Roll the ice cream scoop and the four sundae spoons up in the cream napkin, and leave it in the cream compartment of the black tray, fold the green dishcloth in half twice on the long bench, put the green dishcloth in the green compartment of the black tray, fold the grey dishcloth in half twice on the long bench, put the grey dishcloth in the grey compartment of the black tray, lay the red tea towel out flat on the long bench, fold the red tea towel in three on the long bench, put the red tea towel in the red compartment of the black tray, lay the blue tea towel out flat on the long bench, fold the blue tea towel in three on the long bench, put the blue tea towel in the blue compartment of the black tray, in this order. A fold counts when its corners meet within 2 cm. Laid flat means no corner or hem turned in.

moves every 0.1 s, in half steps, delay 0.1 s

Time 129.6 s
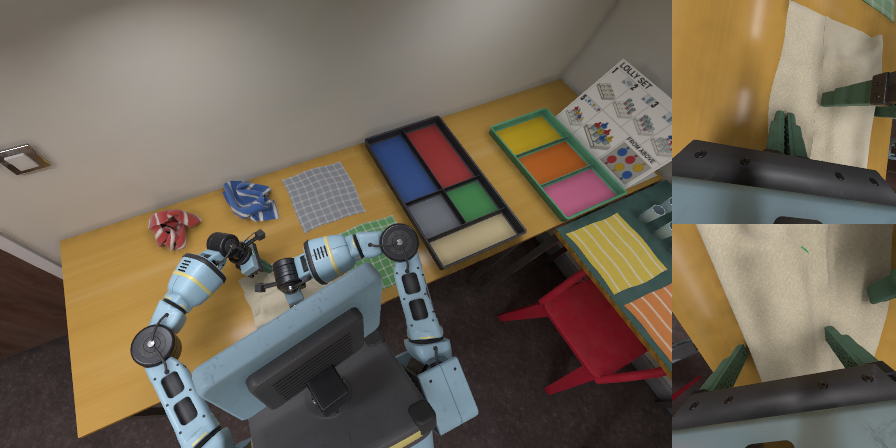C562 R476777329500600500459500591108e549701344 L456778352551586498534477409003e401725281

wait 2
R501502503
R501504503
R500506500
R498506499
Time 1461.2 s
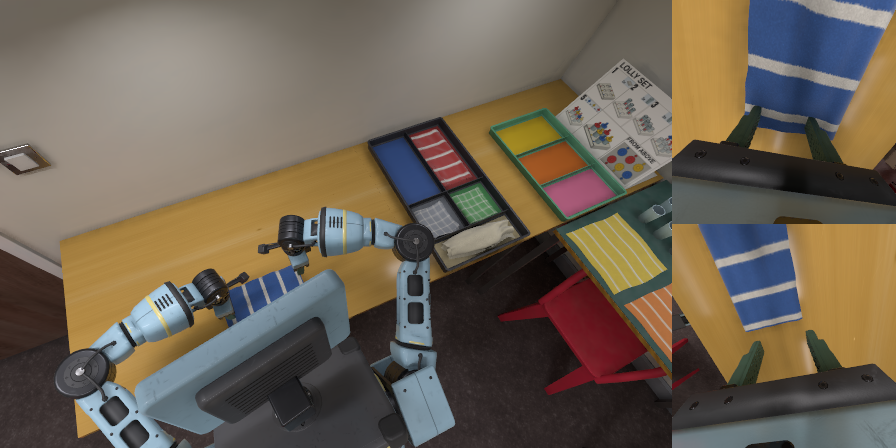C562 R480756350500600500459500591060e556698342 L426779320500600500541500409060e375707265

L502504494
L502502494500500500495
L502504494
L502504494500500500496
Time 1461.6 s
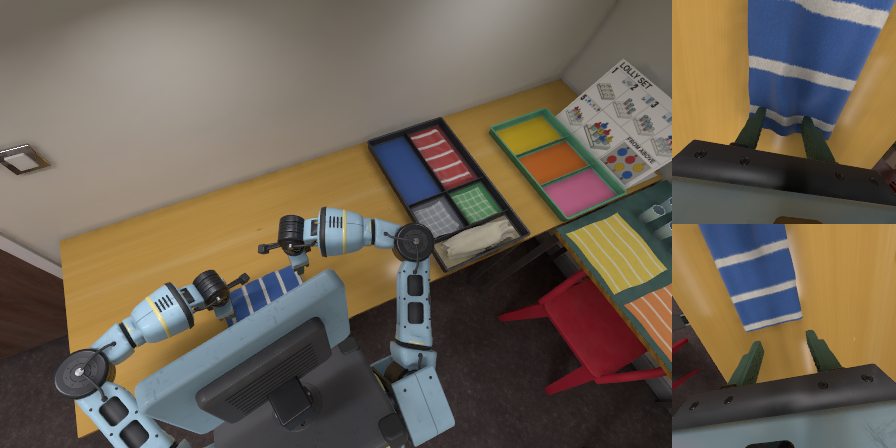C562 R480756350500600500459500591060e556698342 L426779319499600500541500409049e375707265

L502502494
L501504496
hold
hold
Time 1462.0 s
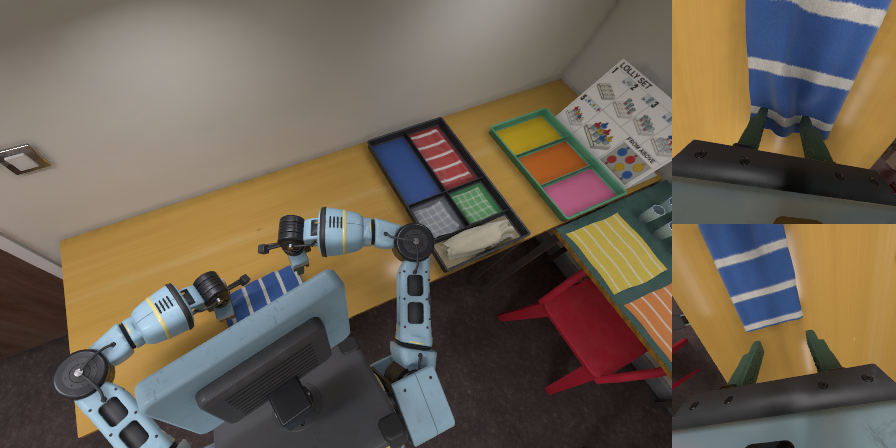C562 R480756350500600500459500591060e556698342 L427779318499600500541500409045e375706265

hold
L500502500498500499505
L497502501
L499504504500500500509
L498502506
L498502506500500500505
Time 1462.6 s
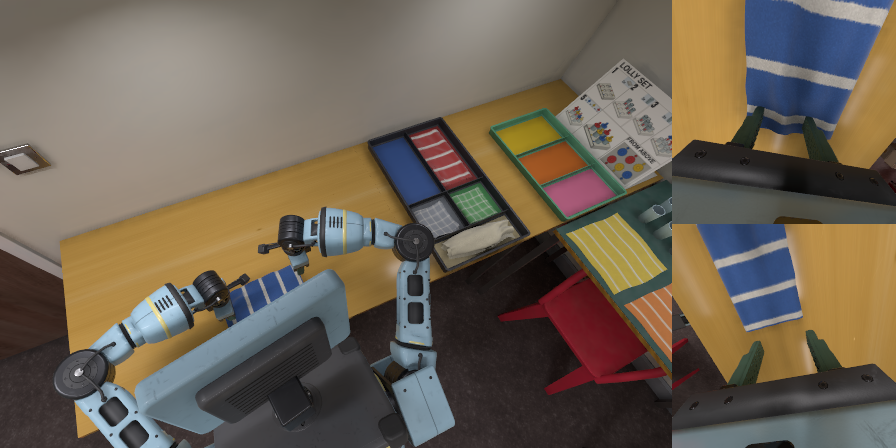C562 R480756350500600500459500591060e556698342 L427779319500600500541500409055e375707265

L498504506
L498504506500500500505
L496504505
L497502503
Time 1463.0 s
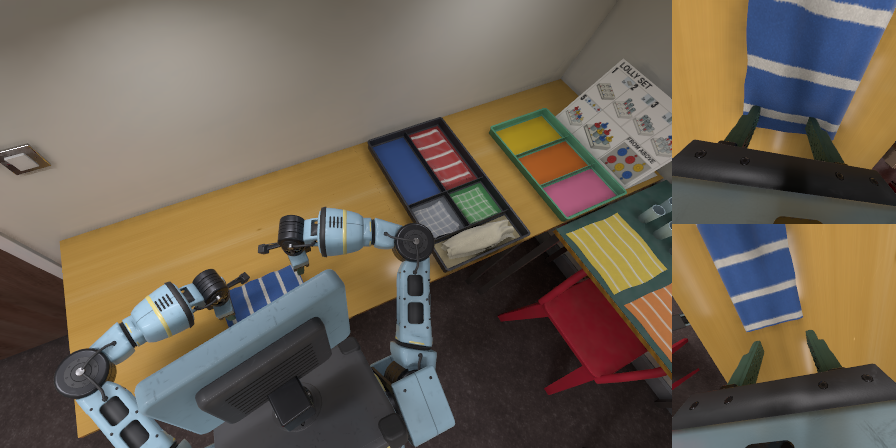C562 R480756350500600500459500591060e556698342 L426779320499600500541500409064e375707265

L499504504
L499504502
hold
hold
L499496502499500497497
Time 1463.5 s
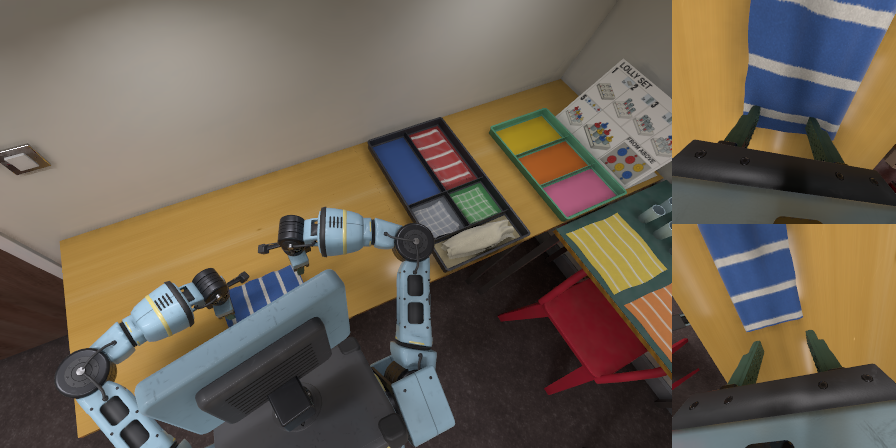C562 R480756350500600500459500591060e556698342 L426779320499600500541500409064e375707265

L496486505497500497495
L495476509495500496500
L493468512493500497492
L490478520487500495500
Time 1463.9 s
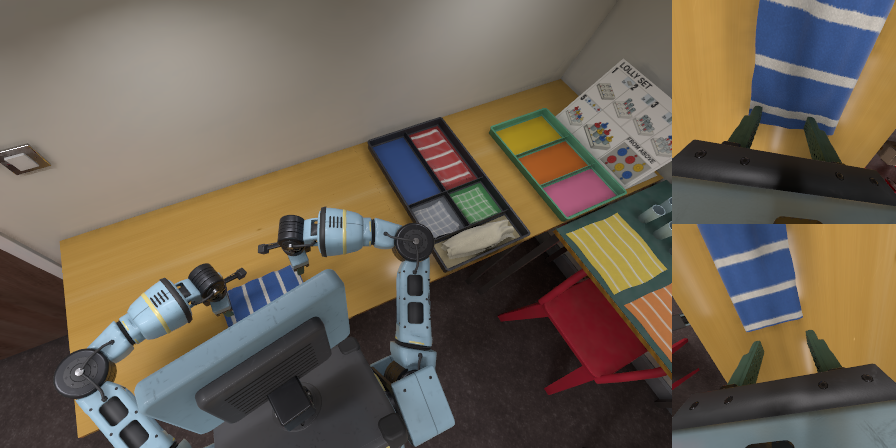C562 R479756350500600500459500591060e556698342 L425776322502600497541496409053e375707265

L487490527482500491492
L486498531480500490500
L483498532481500493492
L483496532481500493500
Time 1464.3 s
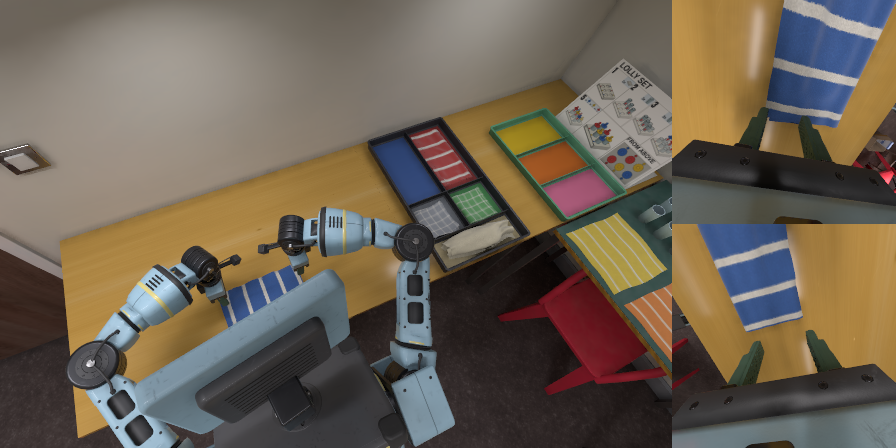C562 R479756350500600500459500591060e556698342 L422773327508598484540482410037e379708269

L484500530481500493492
L489514524485500494500e530516529
Re498492499 L495528513489500496492e522518519
L498528506
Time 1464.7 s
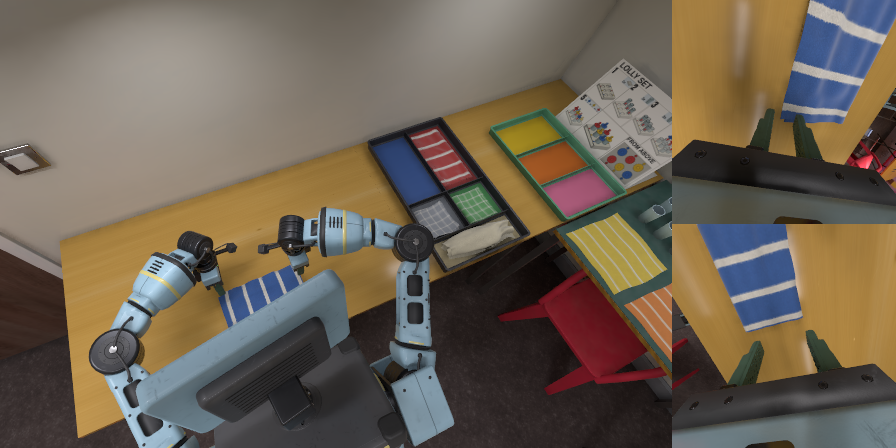C562 R480757350500600499459500591060e556698342 L419775333513595471539468413021e386712276

R498496499502500501500 L497520501498500499496
L499518497
R499500502
hold
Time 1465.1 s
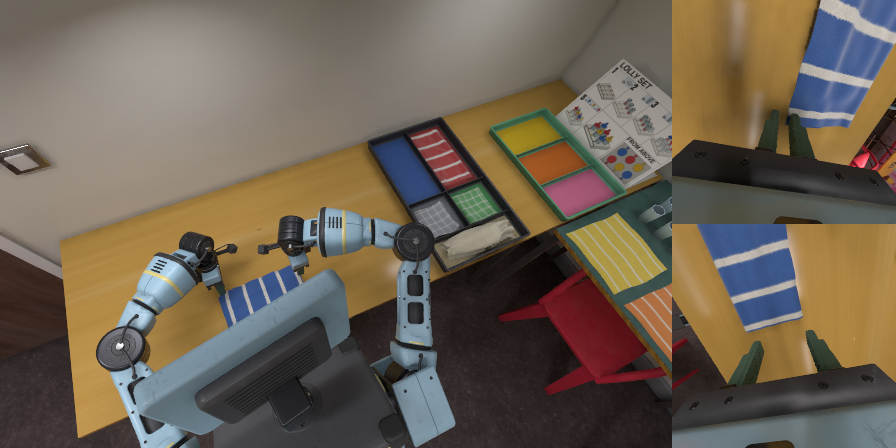C562 R479756350500600500459500591060e556696341 L419779333514594469538466414015e387715278

hold
R500500500 L500502500502500501500
L501502498504500501504
L503504497506500502500
L504504495507500503500
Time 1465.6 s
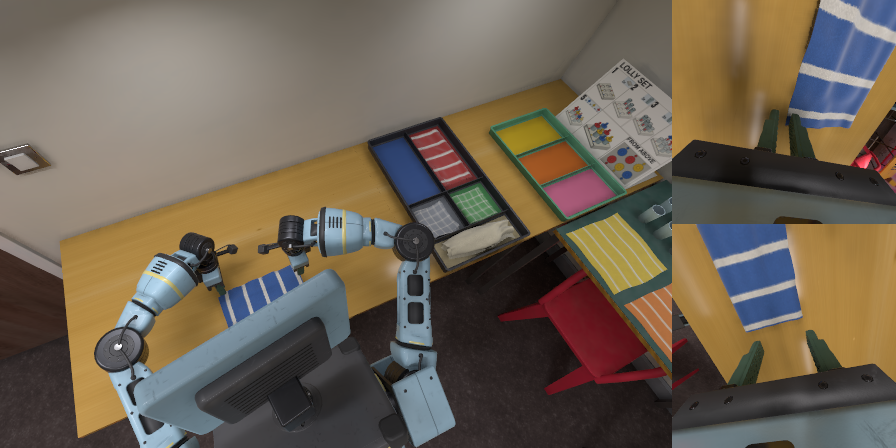C562 R479756350500600500459500591060e556697341 L419779333513595471539468413018e387715278

L504504495510500502500
L505504493510500502500
L505504491507500503500
L505504493507500503500
